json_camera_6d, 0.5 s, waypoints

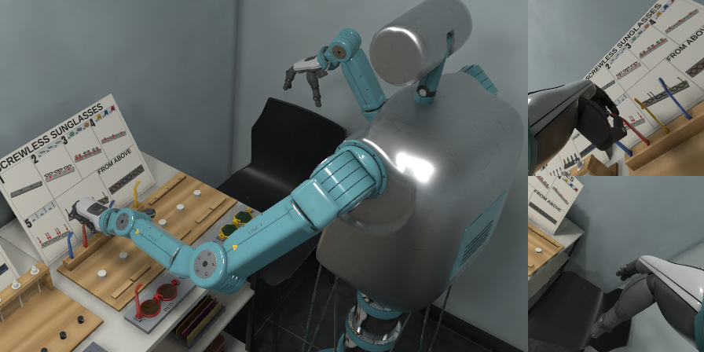R 109 -232 1752, -6 76 65, -72 -48 49, 96, tips 15 -12 123, 21 106 124, 4 106 125. L -455 120 1557, -47 46 75, 71 70 1, 0, tips 18 -35 105, 19 -54 107, 6 -44 71. Base. Camera 1264, 7 -76 -65
{"right": {"position": [0.109, -0.232, 1.752], "rotation": [-0.688, 0.438, -0.579, -0.723, -0.484, 0.493], "gripper": 0.096, "thumb": [0.015, -0.012, 0.123], "index": [0.021, 0.106, 0.124], "middle": [0.004, 0.106, 0.125]}, "left": {"position": [-0.455, 0.120, 1.557], "rotation": [0.520, -0.540, 0.661, 0.712, 0.702, 0.013], "gripper": 0.000, "thumb": [0.018, -0.035, 0.105], "index": [0.019, -0.054, 0.107], "middle": [0.006, -0.044, 0.071]}, "base": [0.000, 0.000, 0.000]}

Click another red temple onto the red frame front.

{"right": {"position": [0.109, -0.232, 1.752], "rotation": [-0.688, 0.438, -0.579, -0.723, -0.484, 0.493], "gripper": 0.096, "thumb": [0.015, -0.012, 0.123], "index": [0.021, 0.106, 0.124], "middle": [0.004, 0.106, 0.125]}, "left": {"position": [-0.452, 0.096, 1.536], "rotation": [0.521, -0.540, 0.661, 0.712, 0.702, 0.012], "gripper": 0.000, "thumb": [0.019, -0.039, 0.105], "index": [0.020, -0.050, 0.106], "middle": [0.007, -0.044, 0.065]}, "base": [0.000, 0.000, 0.000]}
